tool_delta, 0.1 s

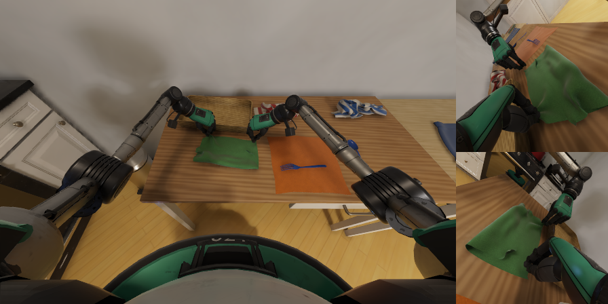R 118 514 436, -3 100 6, -99 -4 14, 0, tips 14 46 124, 24 49 125, 4 50 125, -10 41 61, -21 40 55. L -90 517 471, 3 99 12, -100 3 7, 0, tips 14 -41 124, 23 -44 123, 6 -47 126, -10 -43 56, -22 -42 51. Base. Head 0 52. Camera 1376, 0 82 58, 100 0 0

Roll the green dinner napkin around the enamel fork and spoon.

R500501500500501500500t503519491i496490496m501490495r499501499l500500500 L500500500t506466481i495512493m497518488r500500500l501501501 B500500500 E500500
